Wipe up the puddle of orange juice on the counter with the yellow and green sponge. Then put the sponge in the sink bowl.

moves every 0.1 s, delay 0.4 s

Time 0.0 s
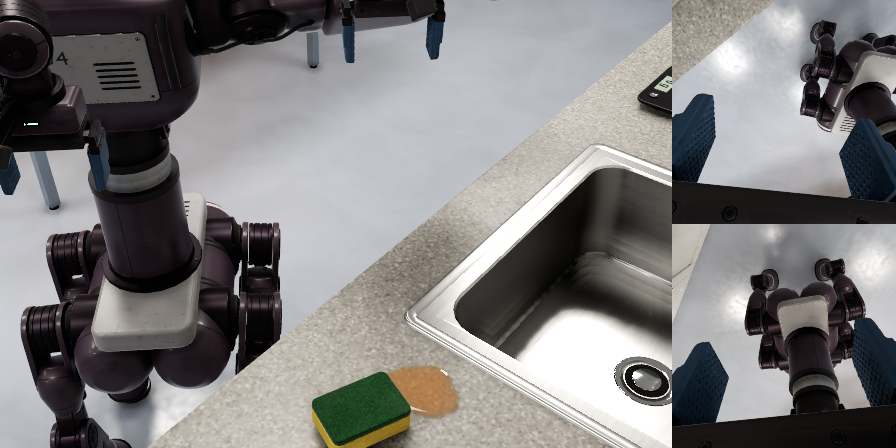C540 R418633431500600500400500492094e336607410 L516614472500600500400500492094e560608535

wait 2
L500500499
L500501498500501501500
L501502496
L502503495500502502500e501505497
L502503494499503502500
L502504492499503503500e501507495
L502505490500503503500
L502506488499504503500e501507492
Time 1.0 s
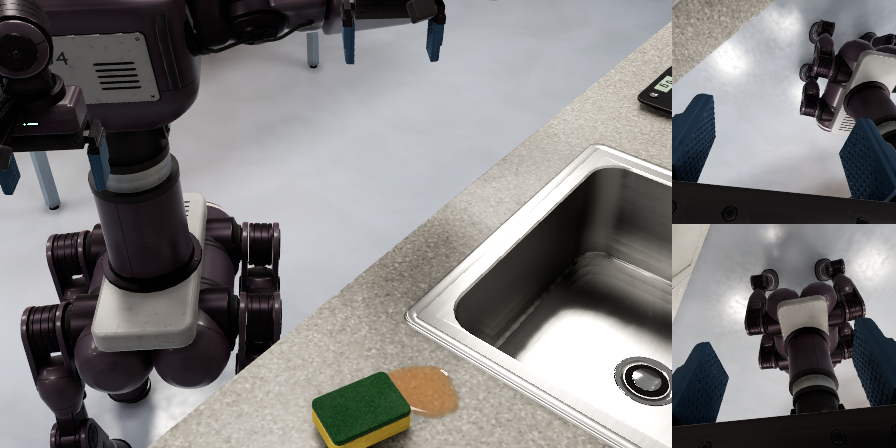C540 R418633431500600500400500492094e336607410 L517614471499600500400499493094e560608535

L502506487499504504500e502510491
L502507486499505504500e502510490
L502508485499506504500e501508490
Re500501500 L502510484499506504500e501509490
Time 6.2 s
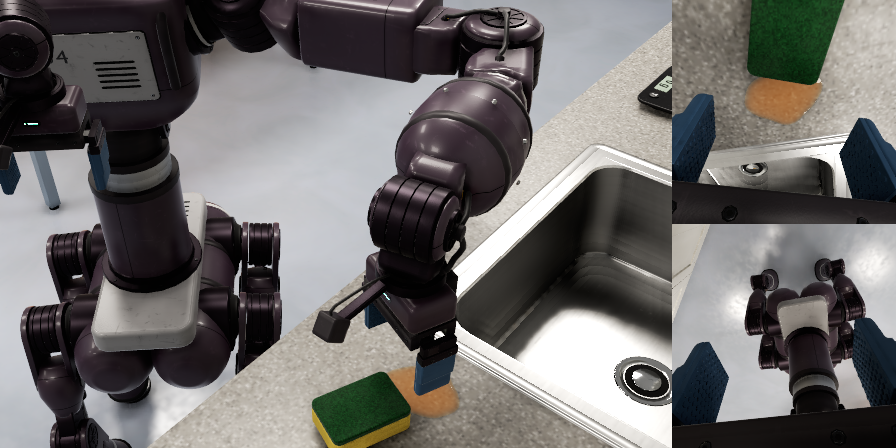C540 R418633431500600500400500492094e336607410 L517660388500600500453499588094e550613468

L489515494
L491517495
L493518495
L495518496
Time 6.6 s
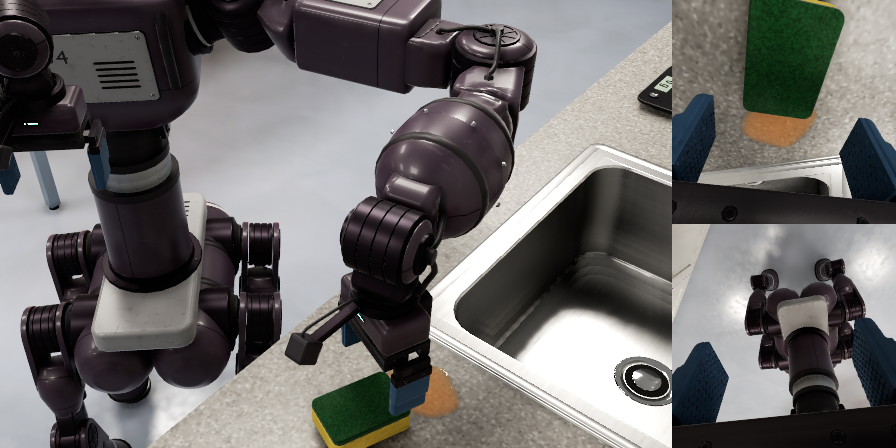C540 R418633431500600500400500492094e336607410 L512663385500600501453499588094e547616463

L496517497
L498515499
L499513499
L499508499
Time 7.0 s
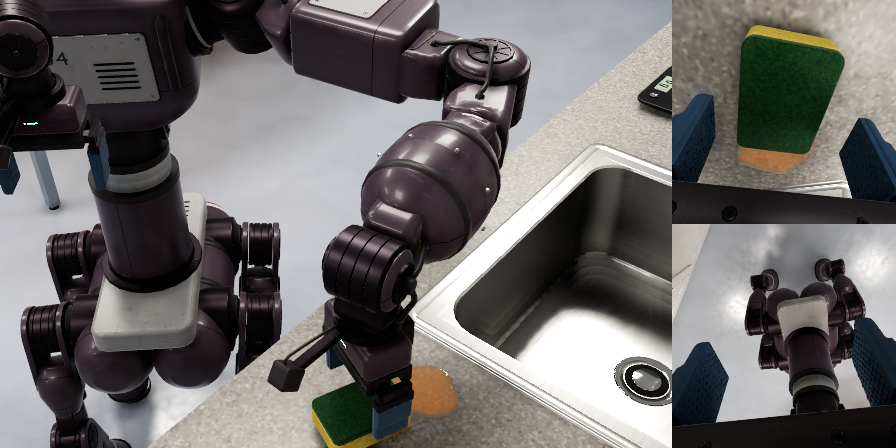C540 R418633431500600500400500492094e336607410 L507671382500600501453499588094e545619460

hold
hold
hold
hold
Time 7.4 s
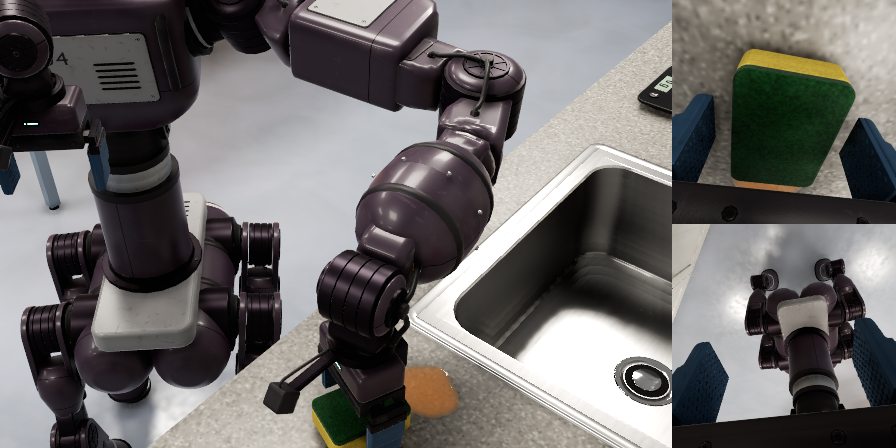C540 R418633431500600500400500492094e336607410 L506677381500600501453499588094e544623459

L500500500500499500496
hold
hold
hold
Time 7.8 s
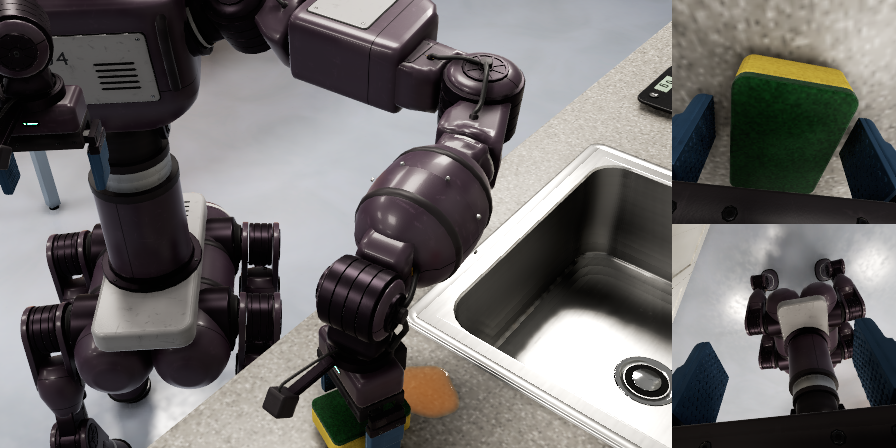C540 R418633431500600500400500492094e336607410 L506678381500600500453499588094e544623459

L500500500500501500496
hold
L500500500500500500496
hold
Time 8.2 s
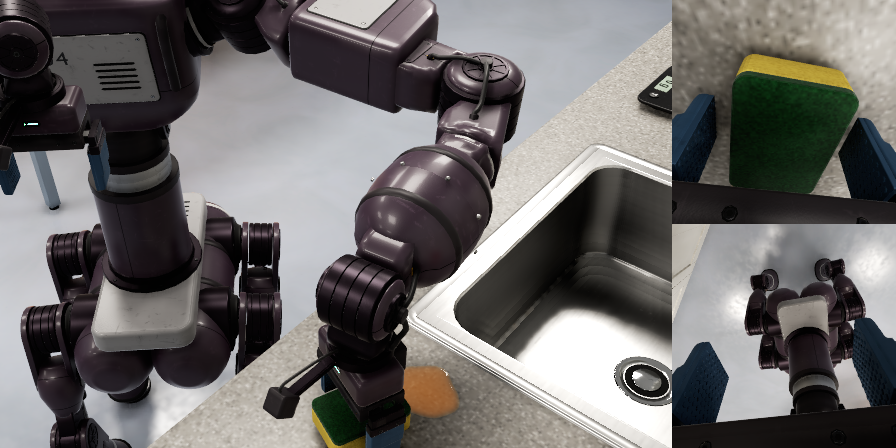C540 R418633431500600500400500492094e336607410 L506678381500600500452499588090e544623459

L500500500500500500496
hold
L500500500500500500496
hold
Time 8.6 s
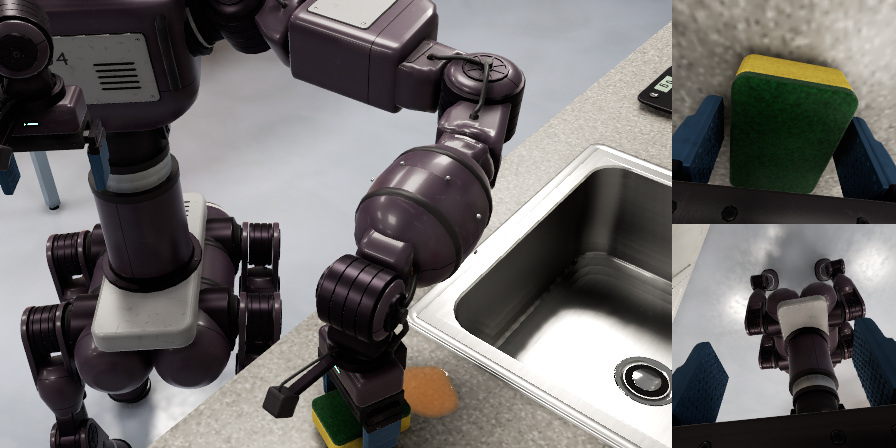C540 R418633431500600500400500492094e336607410 L506678381500600500453499588082e544623459

L500500500500500500496
hold
L500500500500500500496
hold
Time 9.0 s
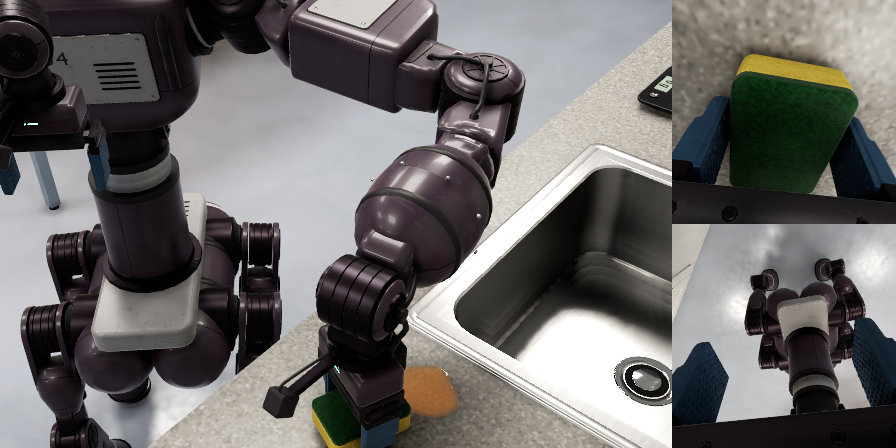C540 R418633431500600500400500492094e336607410 L506678381500600500453499588074e544623459

L500500500500500500496
hold
L500500500500500500496
hold
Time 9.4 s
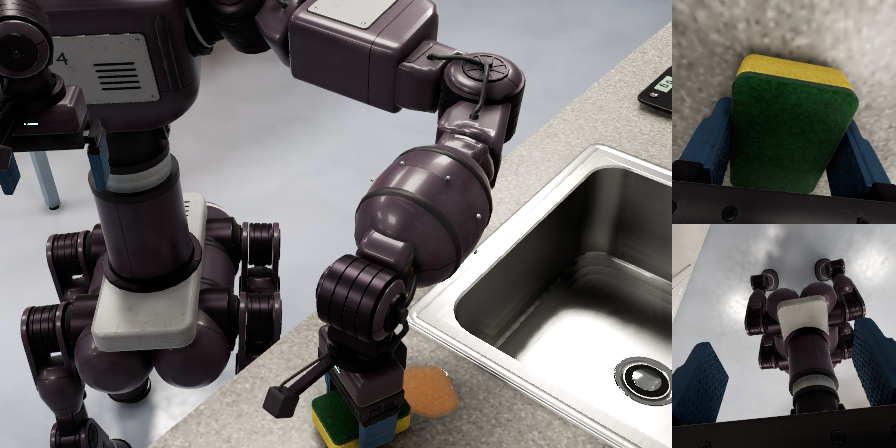C540 R418633431500600500400500492094e336607410 L506678381500600500453499588066e544623459

L500500500500500500496
hold
L500500500500500500496
hold
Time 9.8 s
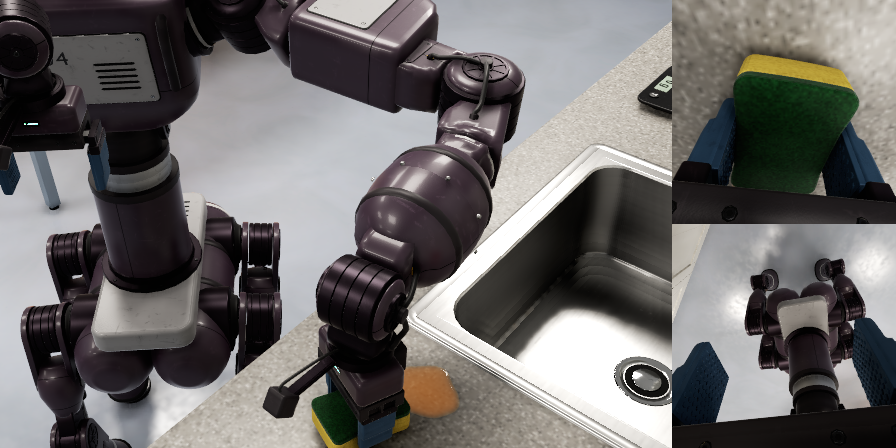C540 R418633431500600500400500492094e336607410 L506678381500600500453499588059e544623459

L500500500500500500496
hold
L500500500500500500496
hold
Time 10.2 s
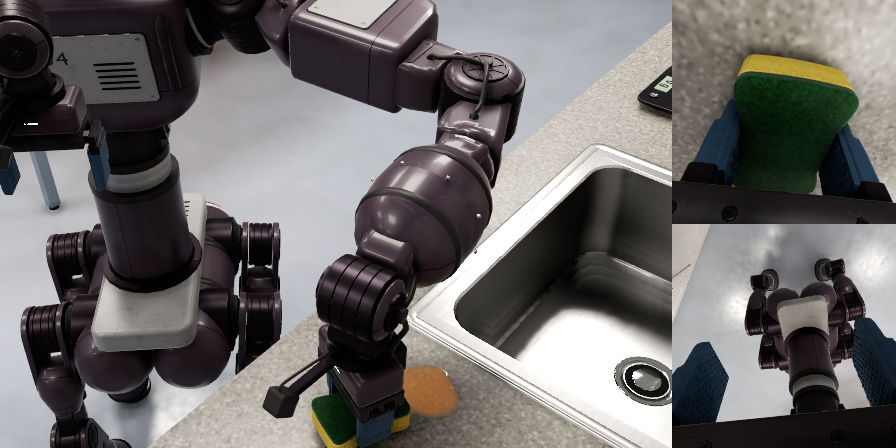C540 R418633431500600500400500492094e336607410 L506678381500600501453499588054e544623459

L500500500500500500496
hold
L500500500500500500496
hold
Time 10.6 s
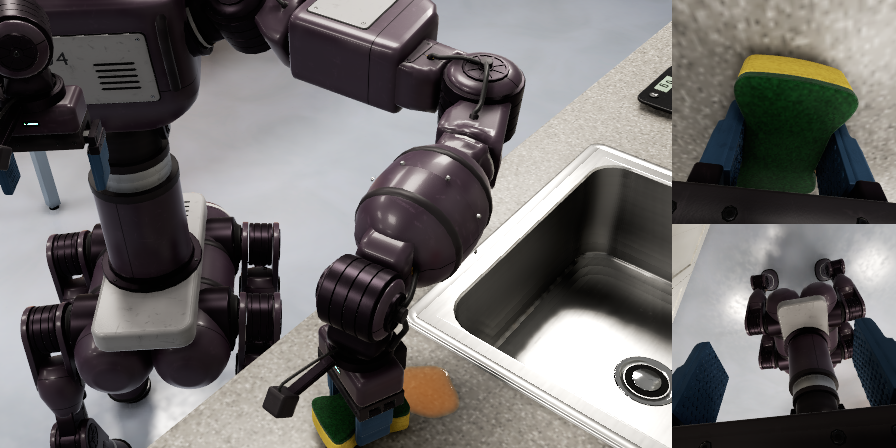C540 R418633431500600500400500492094e336607410 L506678381500600501453499588050e544623459

L500501500500500500496
hold
L500500500500500500496
hold
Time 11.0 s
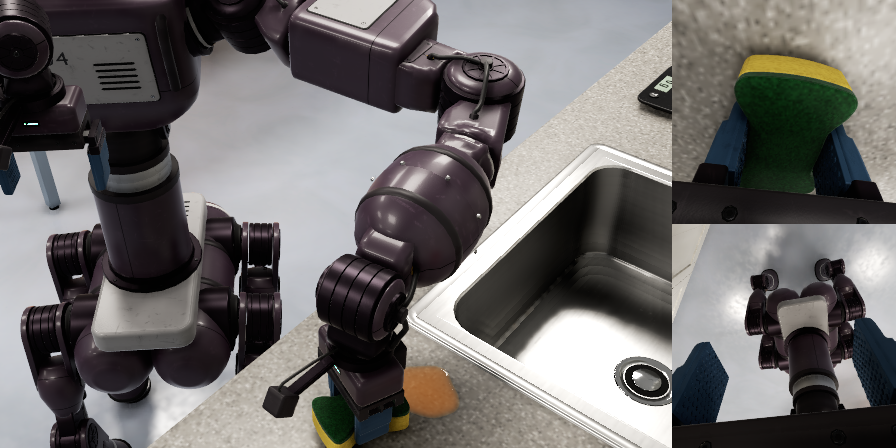C540 R418633431500600500400500492094e336607410 L506678381500600501453499588046e544623459

L500500500500500500496
hold
L501501500500500500496
hold
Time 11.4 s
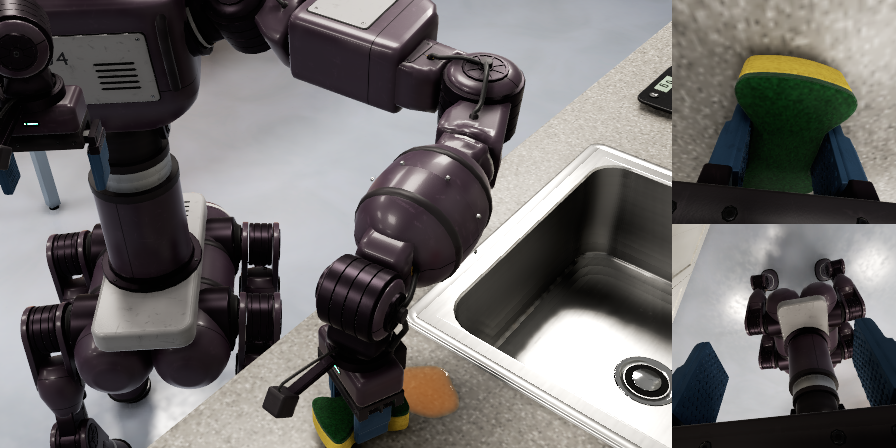C540 R418633431500600500400500492094e336607410 L506678381500600501453499588043e544623459

L500500500500500500496
L500500500
hold
L500501500500500500510
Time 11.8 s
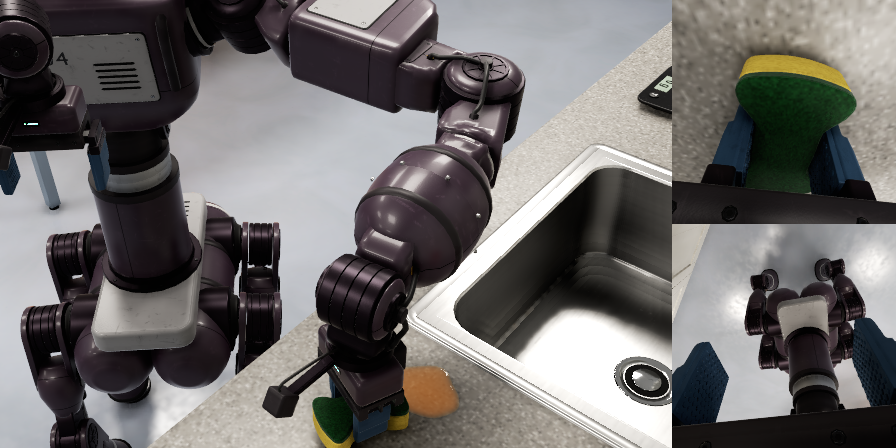C540 R418633431500600500400500492094e336607410 L506678381500600501453499588040e544623459

hold
hold
L500500500
hold
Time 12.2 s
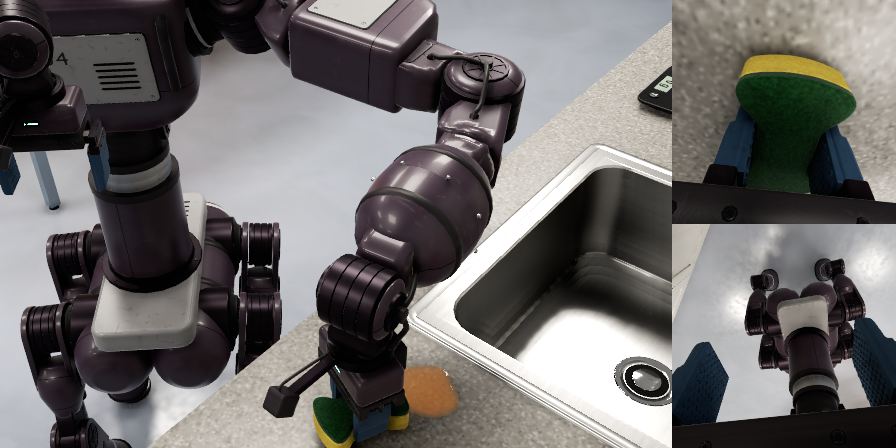C540 R418633431500600500400500492094e336607410 L506678381500600501453499588039e544623459

hold
hold
L500497500
L500494501499499500500
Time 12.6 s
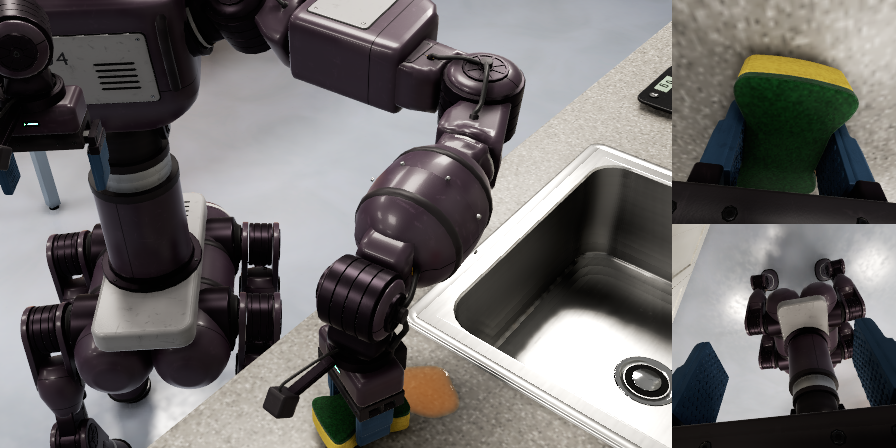C540 R418633431500600500400500492094e336607410 L506678381500600501453499588050e544623459

L500492503499498500500
L500493506500498500500
L501494509501497500500
L501494512500495500500
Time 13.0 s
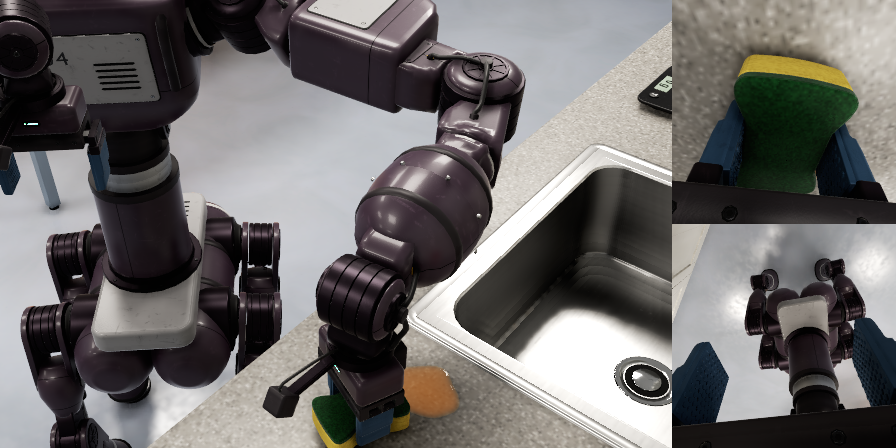C540 R418633431500600500400500492094e336607410 L506678381500600501453499588050e544623459

L502494514500493500500
L501496516500493500500
L501498518501492500500
L501499520501491500500
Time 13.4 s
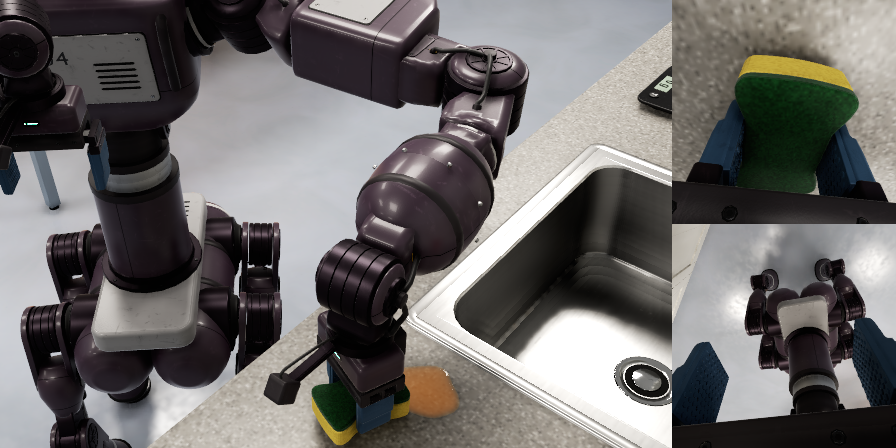C540 R418633431500600500400500492094e336607410 L506675384500600500450500587050e545621461

L502500521500491500500
L502502521500491500500
L502503519500491500500
L502504518500492500500e507491514
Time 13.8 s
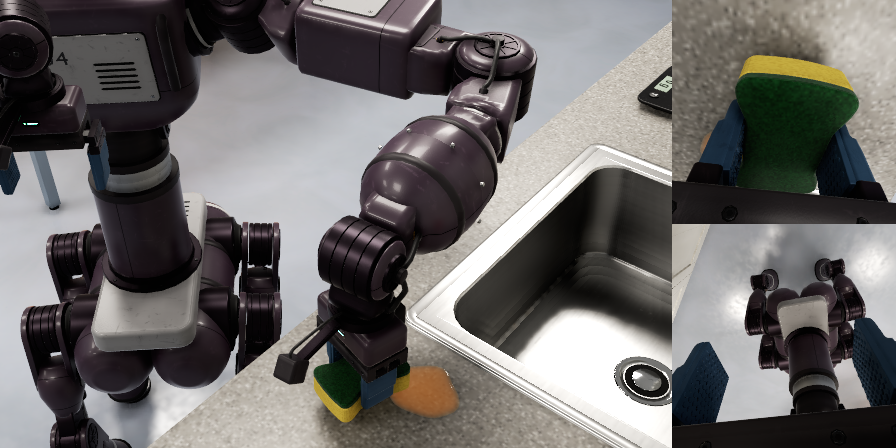C540 R418633431500600500400500492094e336607410 L506673390500600500441500581050e548619466

L502506517500493501500
L502506514500495501500
L502507511501496500500
L502507508501497500500
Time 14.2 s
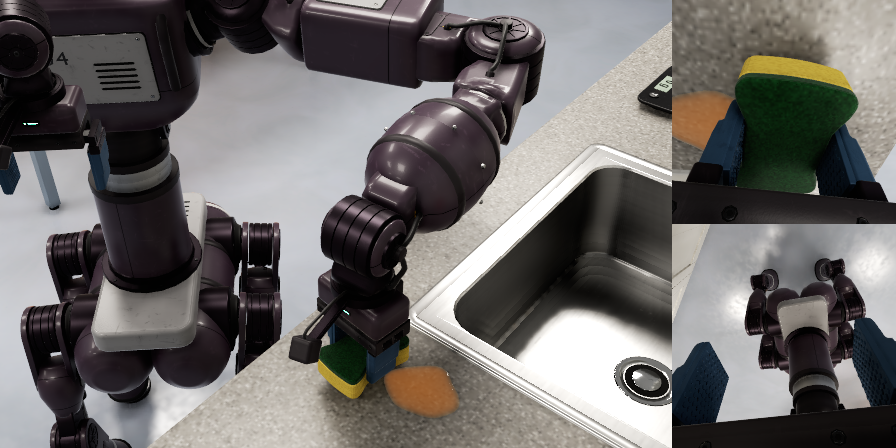C540 R418633431500600500400500492094e336607410 L507673399500600500431500572050e552616472

L502507505500498500500
L502507503
hold
hold
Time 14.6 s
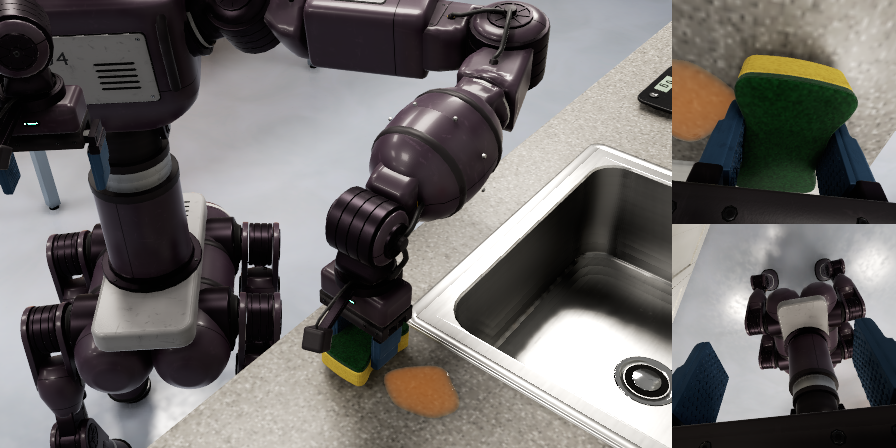C540 R418633431500600500400500492094e336607410 L508676405500600500425500566050e554614477

hold
L503502498
L505502496
L506501495
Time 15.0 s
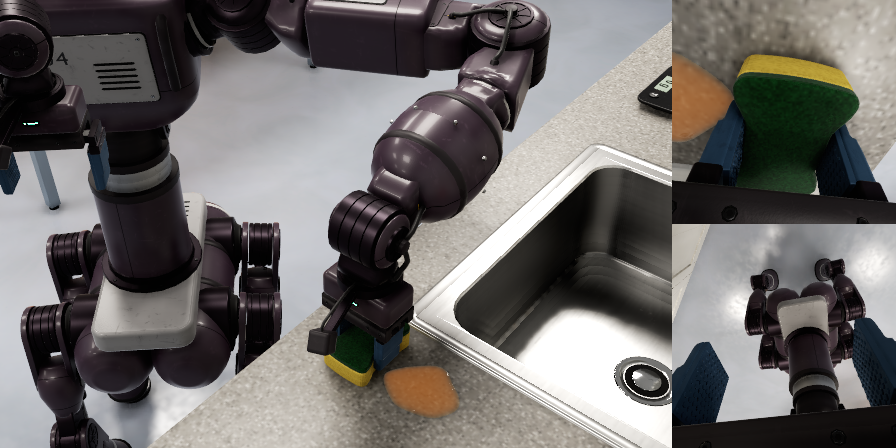C540 R418633431500600500400500492094e336607410 L508678407500600500424500565051e554615478

L507501495
L507501494
L507500494
L507501494
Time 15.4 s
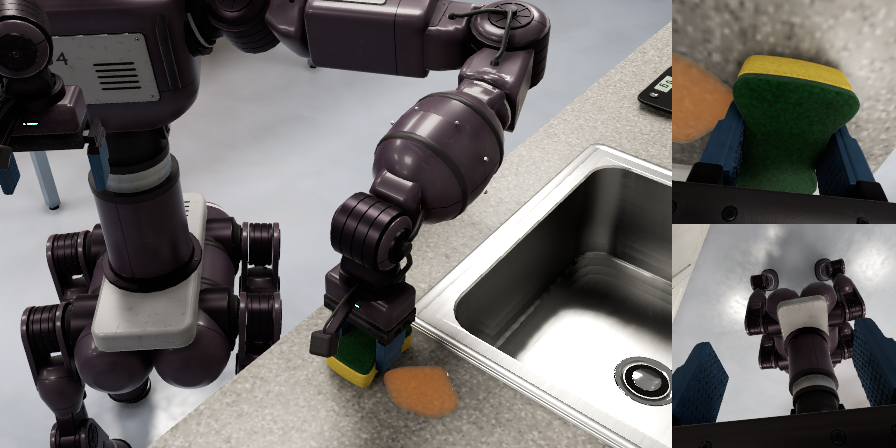C540 R418633431500600500400500492094e336607410 L509678406500600500424500565050e554615478

L507501494
L507501494
L507501494
L506501494
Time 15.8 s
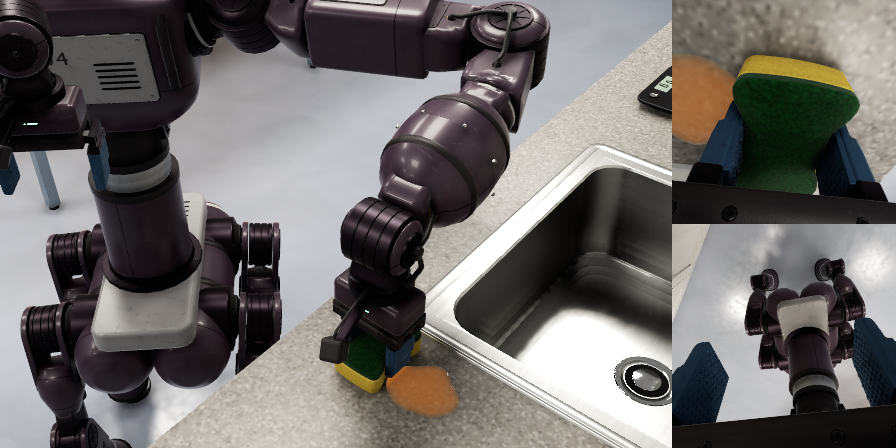C540 R418633431500600500400500492094e336607410 L512678404500600500424500565050e554615478

L505501494
L505501494
L506501494
L507501494
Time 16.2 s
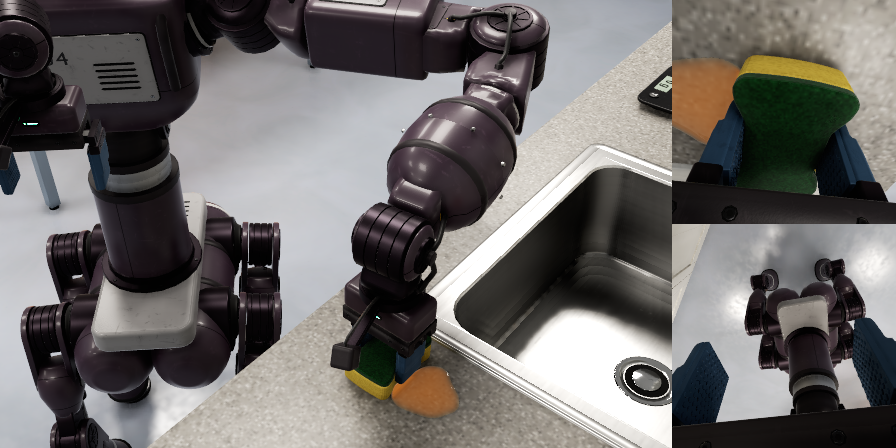C540 R418633431500600500400500492094e336607410 L514678402500600500424499565050e554615477

L507501494
L507501494
L507501494
L506501494
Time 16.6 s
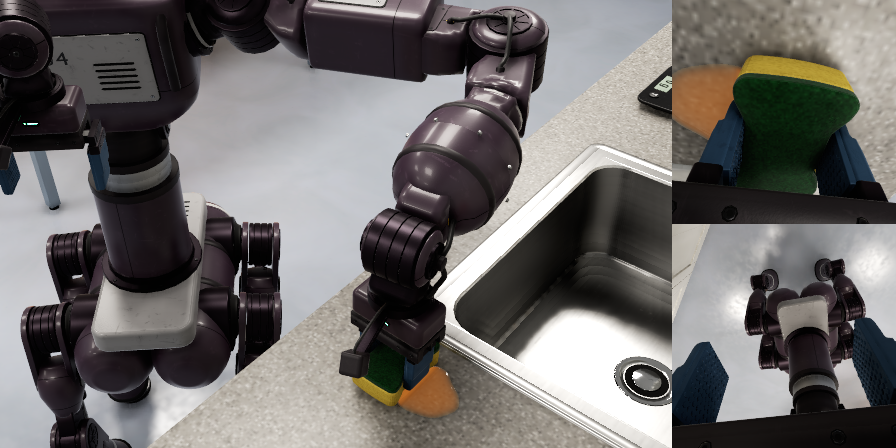C540 R418633431500600500400500492094e336607410 L517678399499600500424499565050e554616476

L506501494
L506502494
L506502494
L506502495
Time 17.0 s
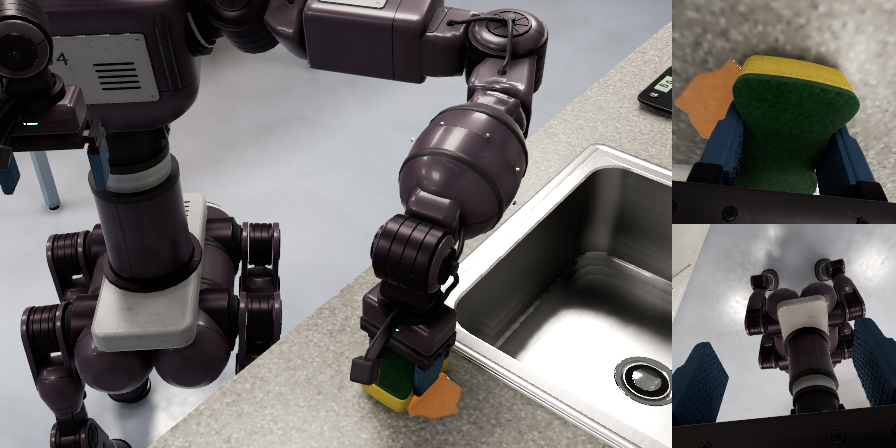C540 R418633431500600500400500492094e336607410 L520678397499600500424499565050e553616475

L507502495
L508502494
L507502494
L507502494
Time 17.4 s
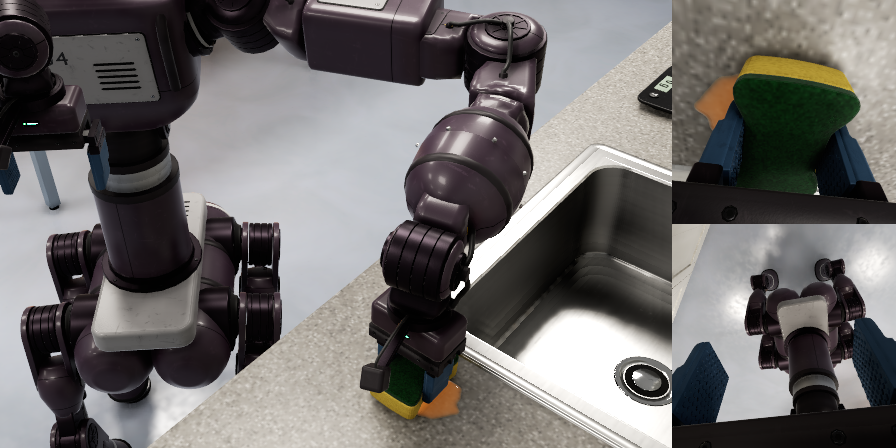C540 R418633431500600500400500492094e336607410 L522678395499600500424499565050e553617474

L508502494
L508502494
L507501495
L506501495
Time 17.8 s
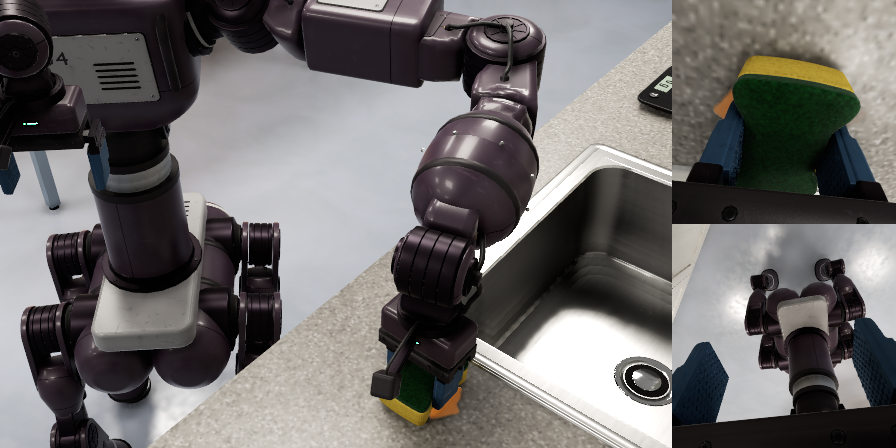C540 R418633431500600500400500492094e336607410 L524678393499600500424499565050e552618473

L506501495
L506501495
L507501494
L507501494
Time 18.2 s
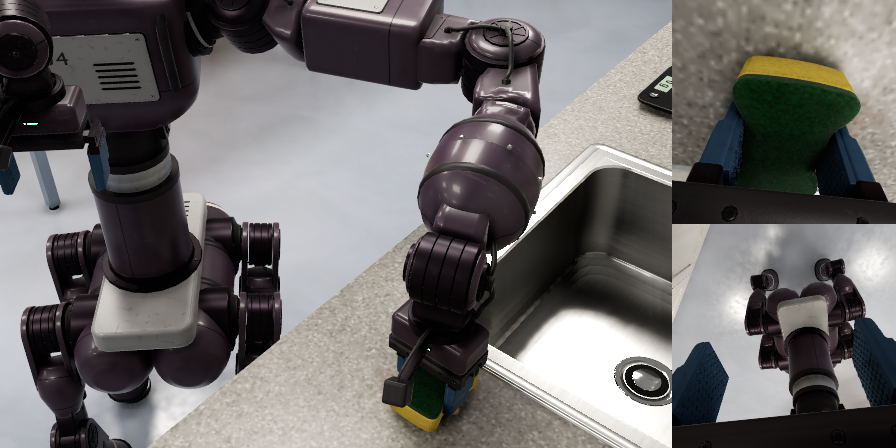C540 R418633431500600500400500492094e336607410 L527678391499600500424499565050e552618472

L507501495
L507501494
L506501494
L506501494
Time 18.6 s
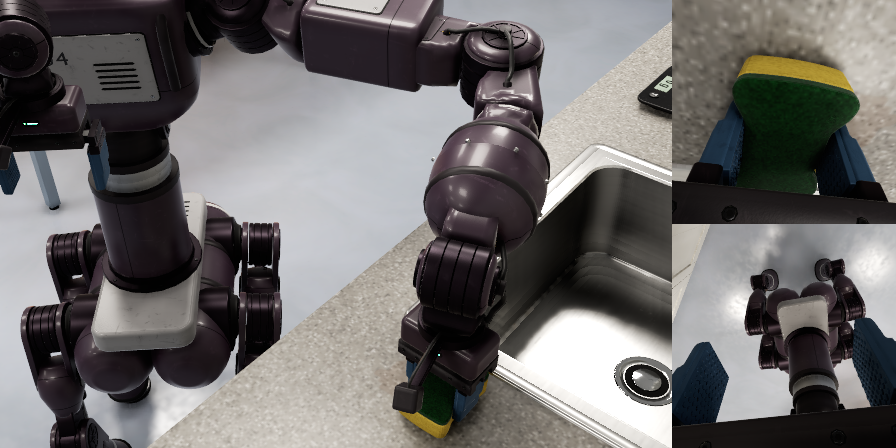C540 R418633431500600500400500492094e336607410 L530678388499600500424499565050e551619471

L506501494
L506501494
L506501494
L507501494
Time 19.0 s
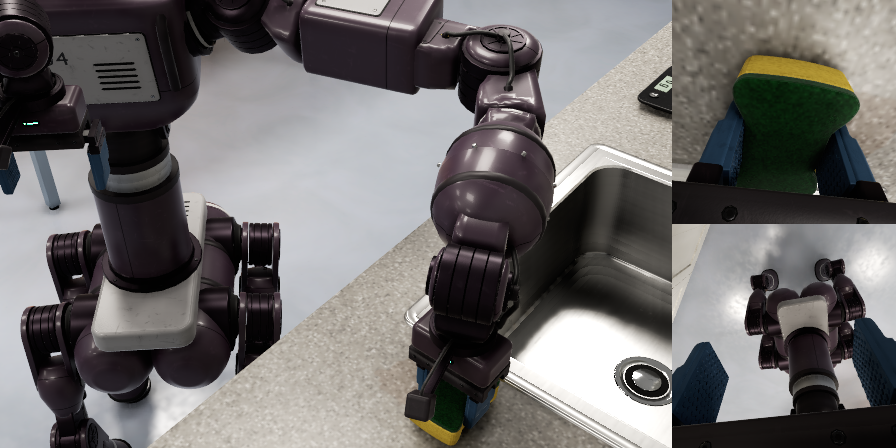C540 R418633431500600500400500492094e336607410 L533678386499600500424499565050e551619470

L507501493
L507502493
L506502494
L507502494
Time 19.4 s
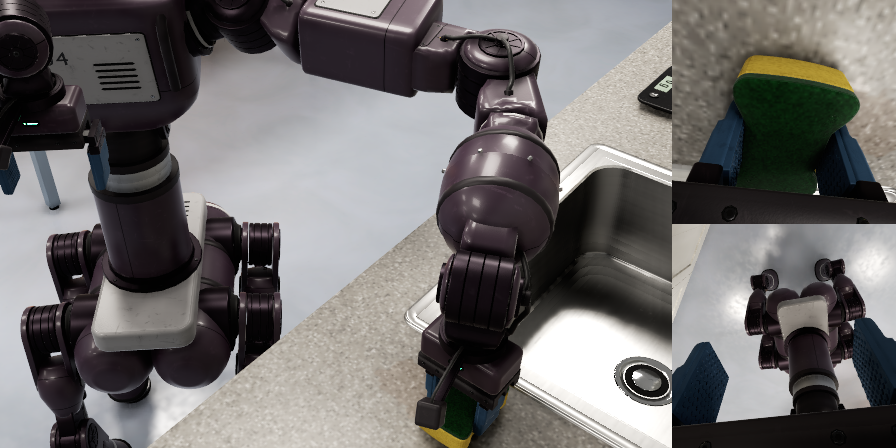C540 R418633431500600500400500492094e336607410 L535678384499600500424499565050e550620468

L507501495
L505501496
hold
hold
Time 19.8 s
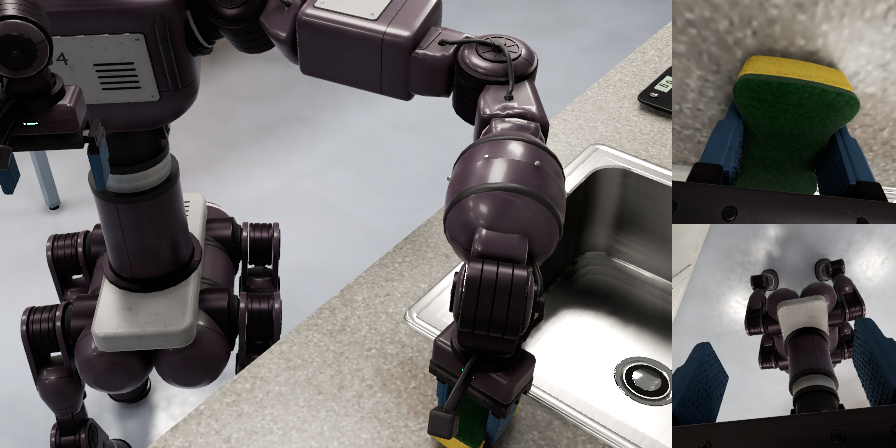C540 R418633431500600500400500492094e336607410 L538678381499600500424499565050e549621467

hold
L497502502
L494502503
L492502505
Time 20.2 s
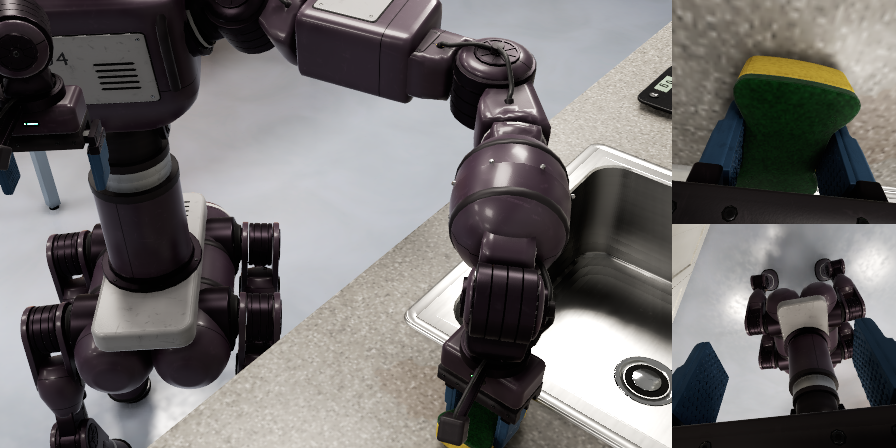C540 R418633431500600500400500492094e336607410 L539678380499600500424499565050e548621465

L492502506e502496503
L492502506
L492502506
L492502506
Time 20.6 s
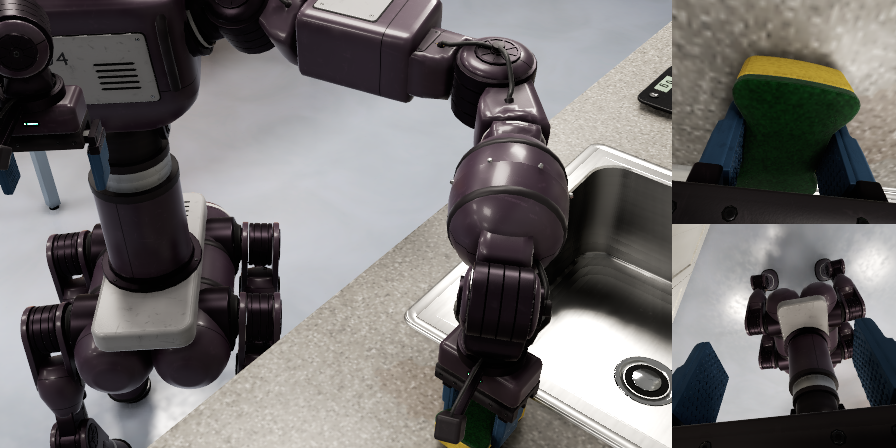C540 R418633431500600500400500492094e336607410 L538678380500600500424500565050e548621466

L493502506
L493501506
L493501507
L493501507
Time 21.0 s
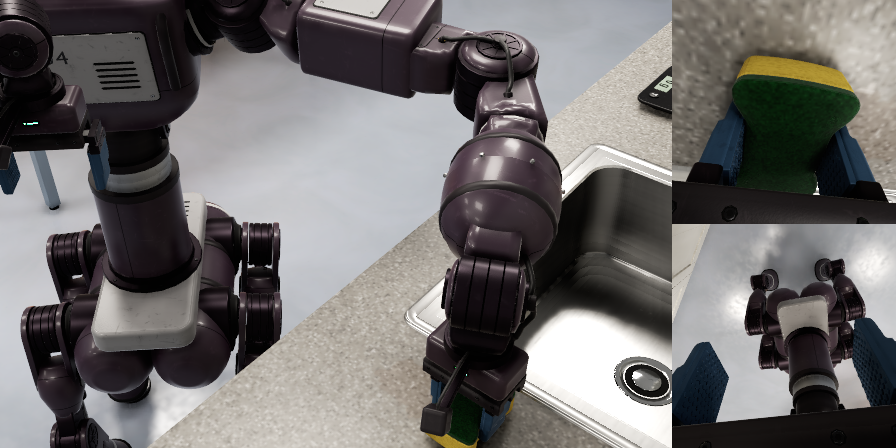C540 R418633431500600500400500492094e336607410 L535678383500600500424500565050e549620467

L493501507
L493501507
L493502506
L493502506
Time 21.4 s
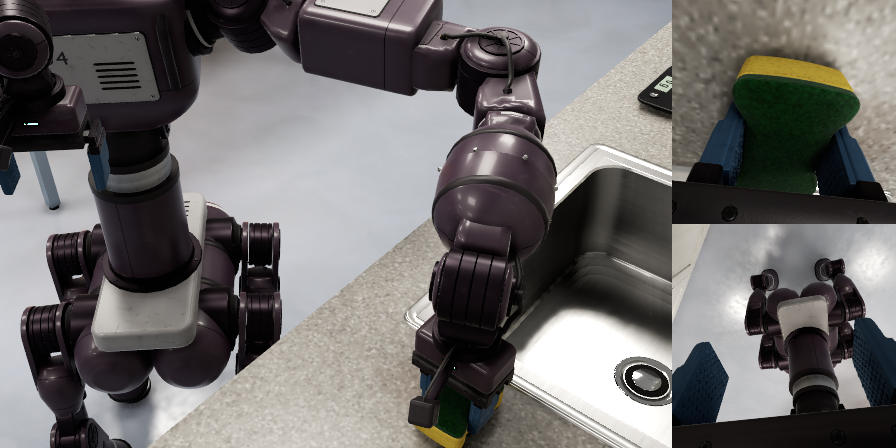C540 R418633431500600500400500492094e336607410 L533678385500600500424500565050e550619469

L492502506
L493503506
L493503507
L493502507
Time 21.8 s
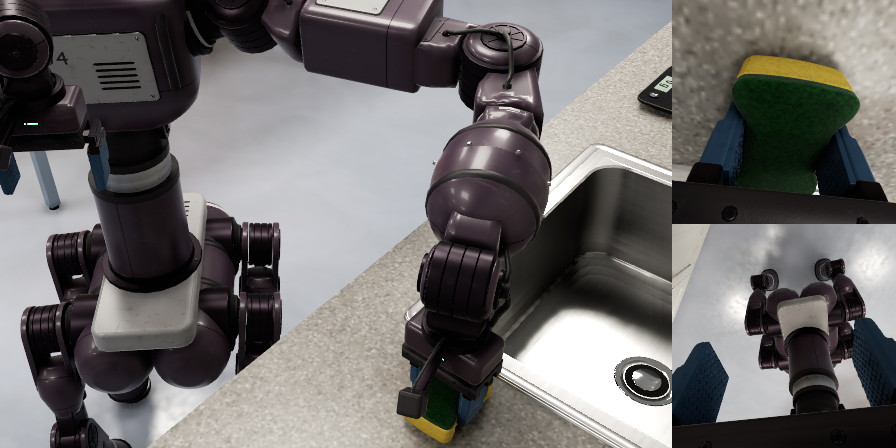C540 R418633431500600500400500492094e336607410 L530678388500600500424500565050e551619471

L492502507
L492502506
L493502506
L493502506
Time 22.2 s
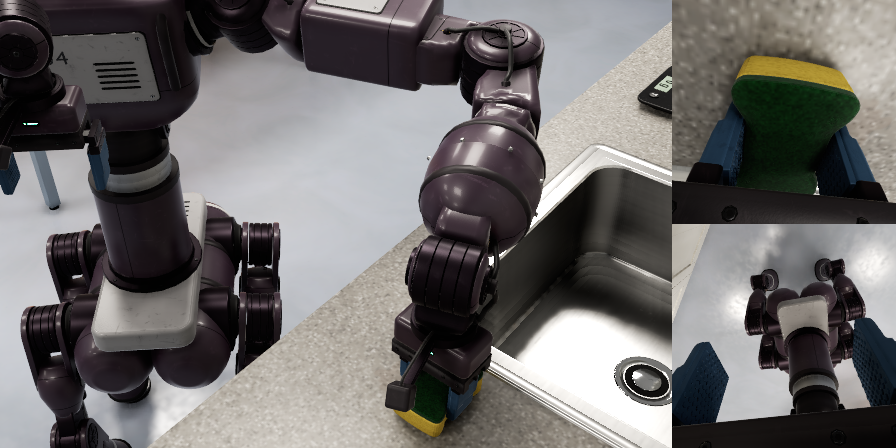C540 R418633431500600500400500492094e336607410 L528679390500600500424500565050e552618472

L493502506
L492502506
L492502507
L492502507
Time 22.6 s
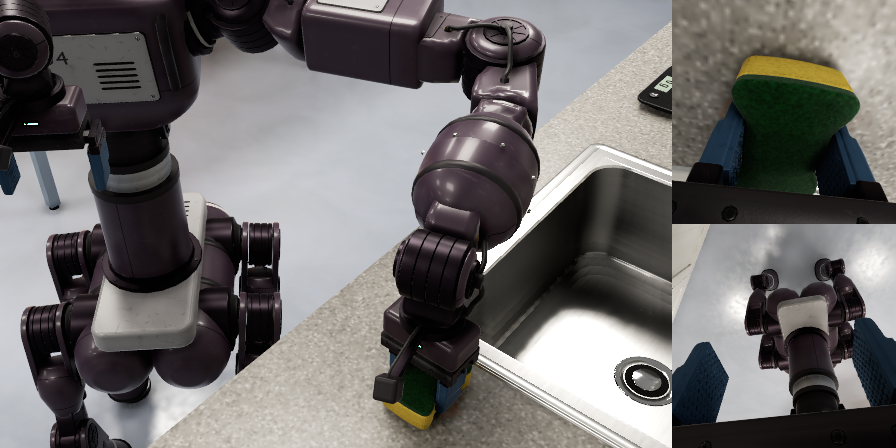C540 R418633431500600500400500492094e336607410 L525678392500600500424500565050e552618473

L493502507
L493503507
L493503507
L493503507
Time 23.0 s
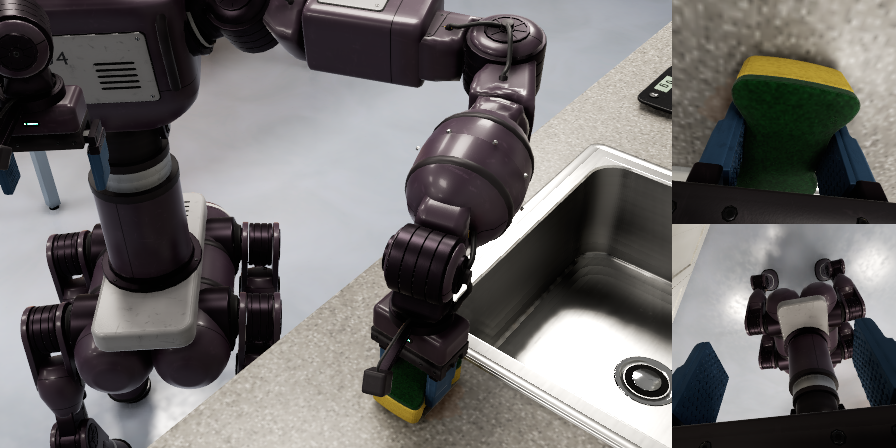C540 R418633431500600500400500492094e336607410 L522679394500600500424500565050e553617474

L493503506
L493502506
L493502507
L493502507
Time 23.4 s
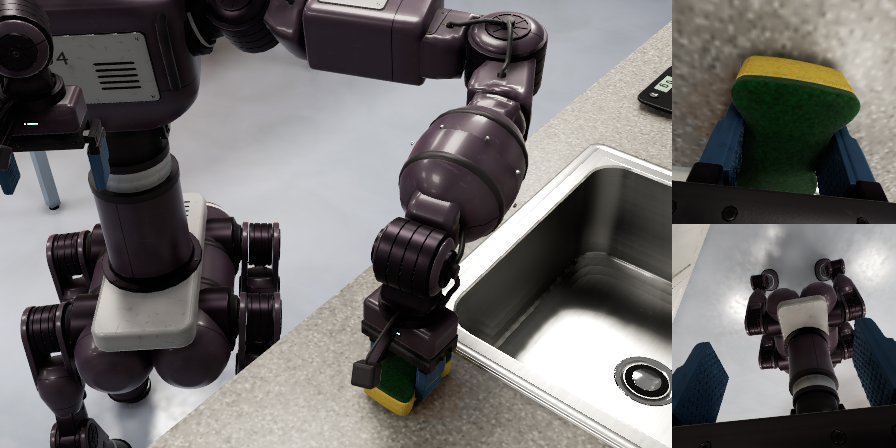C540 R418633431500600500400500492094e336607410 L519679396500600500424500565050e553617475

L493502507
L493502507
L493502508
L493502507
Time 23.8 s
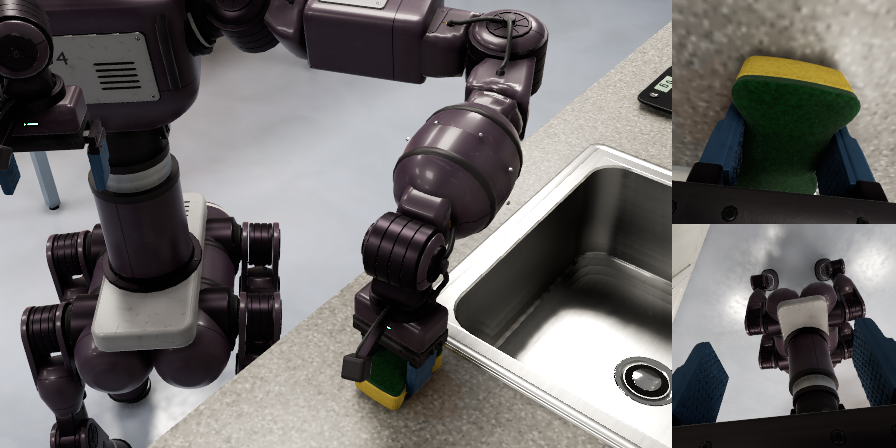C540 R418633431500600500400500492094e336607410 L517679399500600500424500565050e553617476

L493502507
L493502506
L492502506
L492502507
